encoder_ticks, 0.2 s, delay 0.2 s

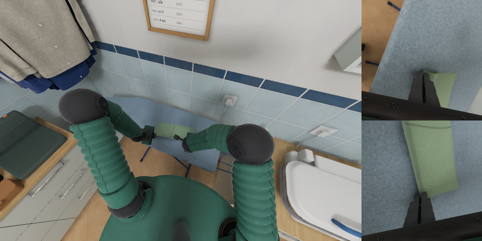R joints -26 39 20 120 -97 27 33, 453 75 903, 46 7 -88, 88 11 47, 2. L joints 38 30 13 142 -10 -18 -100, 421 327 902, 46 6 -88, 88 11 47, 2. Torso joints 681. Camera 102 25 1657, 54 18 -82, 31 -95 0
1758,2495,2280,3411,948,2352,2418,2,2483,2385,2199,3669,1931,1843,906,2,681

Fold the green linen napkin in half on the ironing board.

1756,2487,2283,3419,957,2356,2420,26,2494,2372,2206,3679,1923,1848,910,26,681
